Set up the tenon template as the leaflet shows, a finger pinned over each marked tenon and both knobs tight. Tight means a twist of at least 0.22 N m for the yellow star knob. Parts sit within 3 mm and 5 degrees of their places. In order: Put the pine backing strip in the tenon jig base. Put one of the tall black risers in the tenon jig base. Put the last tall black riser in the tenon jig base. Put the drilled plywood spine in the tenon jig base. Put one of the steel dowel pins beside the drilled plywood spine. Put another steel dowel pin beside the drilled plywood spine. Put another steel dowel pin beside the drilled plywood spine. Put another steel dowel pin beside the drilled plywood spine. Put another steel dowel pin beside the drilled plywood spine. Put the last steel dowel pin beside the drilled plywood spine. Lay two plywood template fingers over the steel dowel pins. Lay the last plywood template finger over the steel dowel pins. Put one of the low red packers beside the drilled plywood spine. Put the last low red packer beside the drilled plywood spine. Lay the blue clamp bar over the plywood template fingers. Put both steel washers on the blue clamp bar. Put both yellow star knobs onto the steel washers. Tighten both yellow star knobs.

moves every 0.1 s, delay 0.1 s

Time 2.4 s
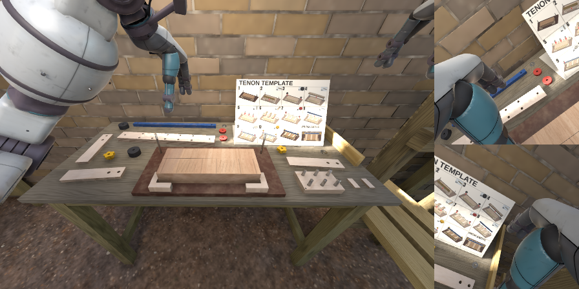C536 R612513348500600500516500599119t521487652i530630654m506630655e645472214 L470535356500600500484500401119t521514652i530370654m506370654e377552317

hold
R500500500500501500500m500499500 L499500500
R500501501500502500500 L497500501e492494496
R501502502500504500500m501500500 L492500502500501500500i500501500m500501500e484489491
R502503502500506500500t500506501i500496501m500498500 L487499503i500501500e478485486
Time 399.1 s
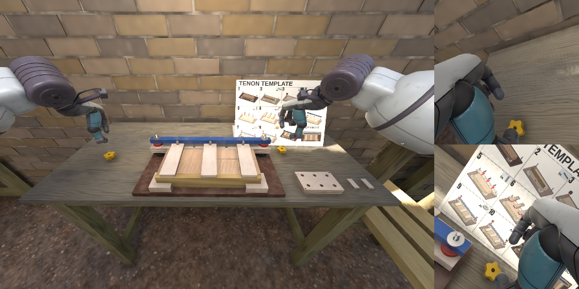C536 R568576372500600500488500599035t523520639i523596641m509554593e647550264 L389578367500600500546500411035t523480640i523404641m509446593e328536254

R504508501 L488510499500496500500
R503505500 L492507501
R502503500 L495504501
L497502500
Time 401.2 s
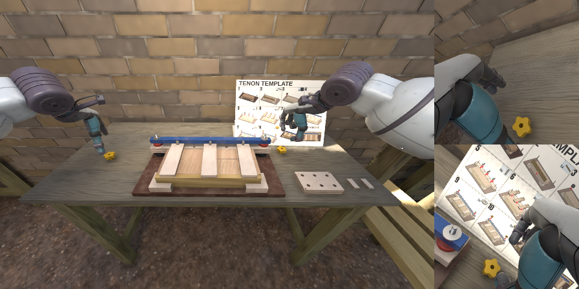C536 R570579373500600500488500599035t523520640i523596642m509554593e648551263 L385582367500600500550500413119t521514652i530370653m505370654e327537252

Rt502484512i502520513m498510535
Rt499474512i504527510m497542555
Rt495473507i506521505m498565547
Rt498484501i505510501m499558525
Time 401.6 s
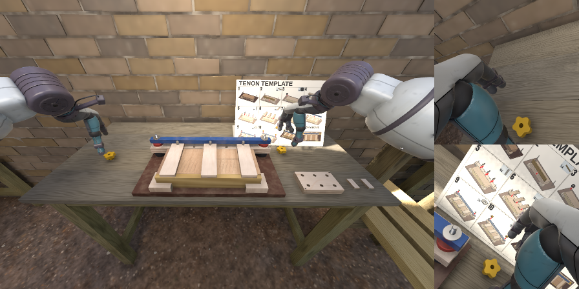C536 R570579373500600500488500599093t522494653i527625654m505591649e648551263 L385582367500600500550500413119t521514652i530370653m505370654e327537252

Rt499492499i503504500m500533505
Ri501502499m500517500
hold
Rm500506500
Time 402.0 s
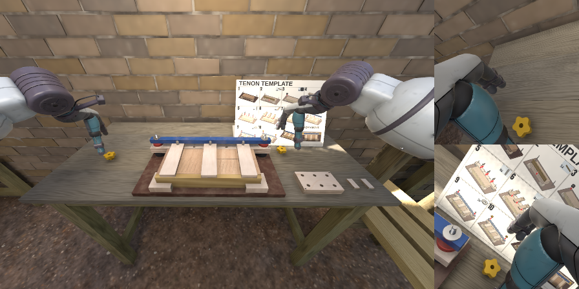C536 R570579373500600500488500599119t521486652i529625655m505628655e648551263 L385582367500600500550500413119t521514652i530370653m505370654e327537252

Rt500501501i500501500m500498500 Lt500497501i500505501m500502500
R501501500t500504501i500498499m500493499 L500501500t500494501i500509501m500506500
R501502500t500508502i500495500m500490500e501497499 L500502500t500491501i500511501m500509500
R500504501t500511501i500492499m500489500 L500503501t500490500i500510500m500511500
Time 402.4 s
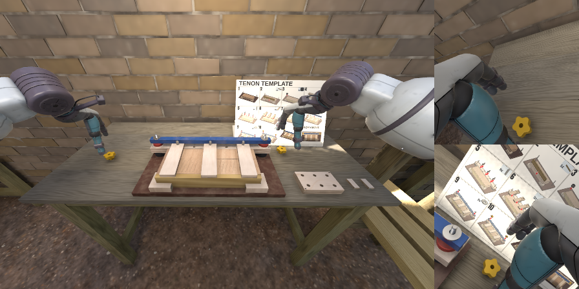C536 R570579373500600500488500599112t521490653i529622655m506623654e648551263 L385582367500600500550500413109t521507653i530379655m505376654e327537252

R500505501t500511500i501491499m500489500 L500504501t500490500i500510500m500511500
R500507501t500509500i501490500m500489500 L500505501t500489500i500510500m500511500
R500506501i500490500m500489500 L500505500t500489500i500510500m500511500
R500506501t500502498i500489500m500489500 L500505500t500489500i500511500m500511500
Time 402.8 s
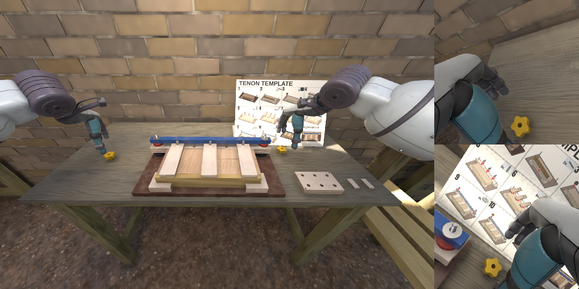C536 R570581373500600500488500599086t521503654i530609655m506609654e648551263 L385584367500600500550500413083t521494653i530392655m506390654e327537252

R500506501t500505499i500489500m500489500 L500505499t500489500i500511500m500511500
R500506502t500508500i500489500m500490500 L500505500t500489500i500505500m500511500
R500506502t500510500i500495500m500495500 L500505500t500491500i500505500m500505500
R500507501t500511500i500496500m500496500 L500505500t500498500i500504500m500505500
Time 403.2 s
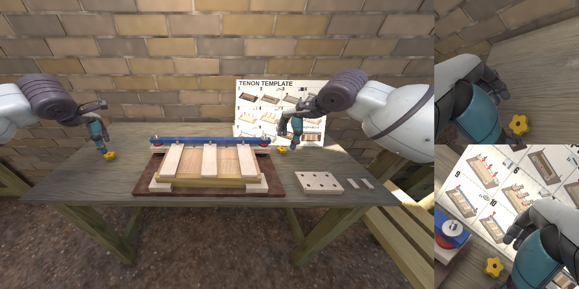C536 R570584374500600500489500599066t521510653i530597655m506597654e648552263 L385586367500600500550500413059t521481653i530402655m506403654e327537252

R500507500t500511500 L500506499t500498500
R500506500t500502500i500496500m500497500 L500505499m500501500
R500505501t500499500i500499500m500499500 L500505500t500492499i500505499m500503499
R500505501500499500500t500501500 L499505500t500499500i500501500m500501500
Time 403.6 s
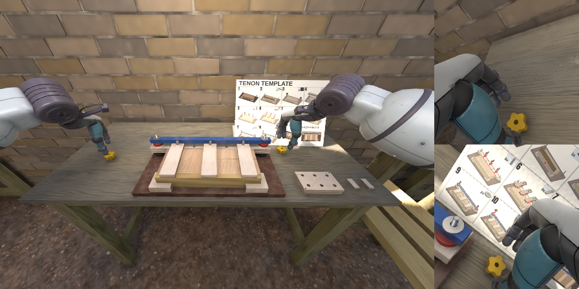C536 R570586374500600500488500599057t521517653i530594655m506594654e648554262 L385588367500600500550500413053t521479653i530406654m506405654e327538252

R500506501t500504500i500499500 L499506500i500499500
R500506501t500501500i500501500m500501500 L500505500m500499501
R500506501t500503500 L501505500
R500506501i500501500 L500505500
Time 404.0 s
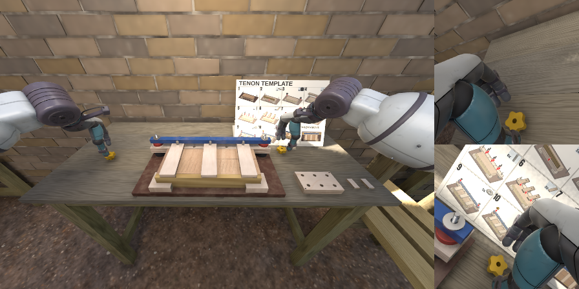C536 R570589374500600500488500599055t521519653i530595655m506595654e648555262 L385590367500600500550500413053t521479653i530405654m506405655e327538252

R500507501t500502500 L500506500
R499506500 L500505500
R499506500 L500505500
R500506501 L500505500
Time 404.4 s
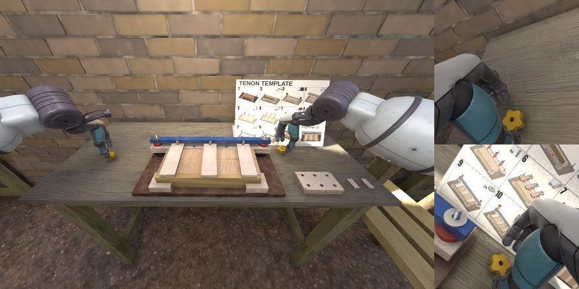C536 R570591374500600500488500599054t521521653i530595655m506595654e648556262 L385592367500600500550500413053t521479653i530405654m506405655e327538252

R501506501 L500505500
R500505501 L500505500
R500505500 L500505500
R500506500 L500505500
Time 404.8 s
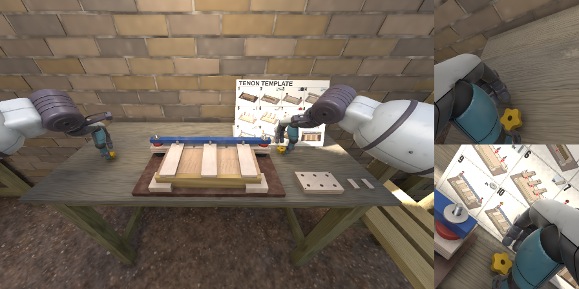C536 R570594375500600500488500599054t521521653i530595655m506595654e647557262 L385594367500600500550500413053t521479653i530405654m506405655e327538252

R500507501e501499499 L500505500
R500507501 L500505500
R500506501 L499505500
R500506500 L499505500
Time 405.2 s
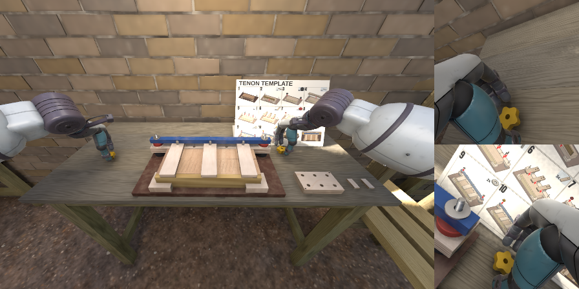C536 R570596375500600500488500599054t521521653i530595655m506595654e648557262 L385596367500600500550500413053t521479653i530405654m506405655e327539251

R500506500 L500505500
R500506500 L500505500
R500504501 L500504500
R500503501 L500503500
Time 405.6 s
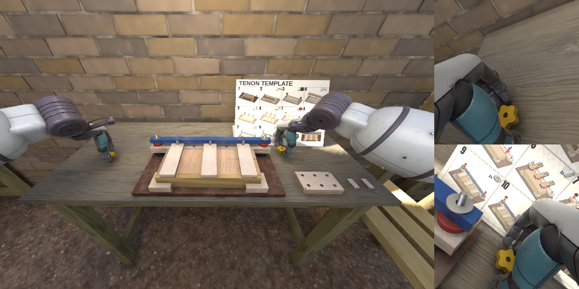C536 R570598375500600500488500599053t521521653i530595655m506594654e648558262 L385598367500600500550500413053t521479653i530405654m506405655e327539252

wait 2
L500500501
Rm500502501
Rm500503501
hold
Rt500502500i500498500m500498500 Lt500497500i500502500m500503500
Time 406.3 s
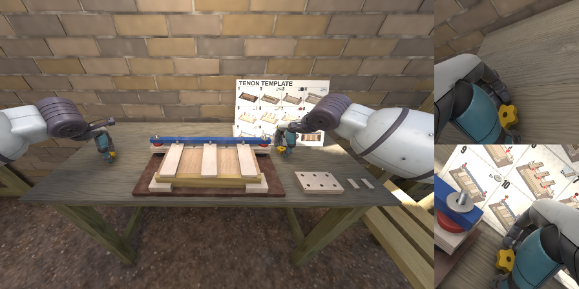C536 R570599375500600500488500599053t522521653i530595655m506594655e648558262 L384599367500600500550500413053t521479653i530405654m506405655e327539252

Rt500505500i500495500m500495500 Lt500495500i500505500m500505500
Rm500495500 Lt500495500m500505500
Rt500504500i500495500m500495500 Lt500495500i500505500m500505500
Rt500504500i500495500m500495500 Lt500496500i500505500m500505500
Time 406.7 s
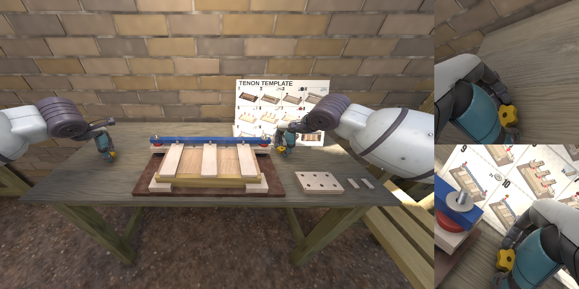C536 R570599375500600500488500599043t522525653i530590655m506589655e647558262 L384599367500600500550500413043t521474653i530410654m506411655e327539252

Rt500504500i500495500m500495500 Lt500496500i500505500m500505500
Rt500504500i500495500m500495500 Lt500496500i500505500m500505500
Rt500504500i500495500m500495500 Lt500496500i500505500m500505500
Rt500504500i500495500m500495500 Lt500496500i500505500m500505500
